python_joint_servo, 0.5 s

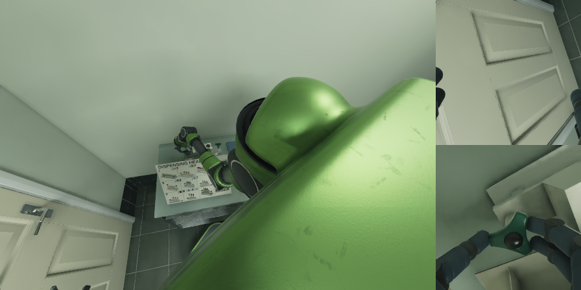R joints 19 17 70 32 -63 123, 605 -348 117, 0 0 -100, -87 -48 0, 37, tips 0 -27 145, 12 25 147, -12 29 147. L joints 36 -13 114 2 -96 -20, 427 421 184, 68 18 -71, -68 -18 -71, 126, tips 0 75 145, 12 -74 147, -12 -74 147. Torso joints 817. Base. Head -52 55. Camera 79 -58 992, 35 -45 -82, -79 -61 0
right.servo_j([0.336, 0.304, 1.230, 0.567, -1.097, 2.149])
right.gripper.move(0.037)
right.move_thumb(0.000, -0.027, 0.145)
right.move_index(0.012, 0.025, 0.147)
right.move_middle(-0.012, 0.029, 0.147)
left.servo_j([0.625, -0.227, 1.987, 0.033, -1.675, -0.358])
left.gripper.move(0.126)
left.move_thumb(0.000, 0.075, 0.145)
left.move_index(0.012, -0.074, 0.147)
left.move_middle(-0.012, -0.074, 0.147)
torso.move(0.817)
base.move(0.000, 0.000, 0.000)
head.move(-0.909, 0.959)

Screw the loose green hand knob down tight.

right.servo_j([0.286, 0.258, 1.294, 0.299, -0.909, 2.661])
right.gripper.move(0.022)
right.move_thumb(0.000, -0.011, 0.140)
right.move_index(0.012, 0.013, 0.144)
right.move_middle(-0.012, 0.016, 0.144)
left.servo_j([0.625, -0.226, 1.985, 0.034, -1.674, -0.358])
head.move(-0.907, 0.959)
